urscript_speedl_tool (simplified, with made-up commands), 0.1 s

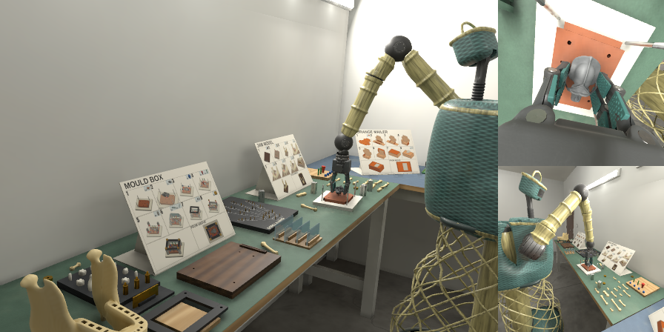R 464 560 2016, 0 100 -1, 90 -1 -44, 49. Base. Camera 1487, 1 22 97, 100 -4 0

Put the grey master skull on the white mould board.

speedl(in_tool([-0.001, 0.001, 0.014, 0.00, 0.00, 0.00]), a=5)
rq_move(166)
set_base([0.000, 0.000, 0.00])
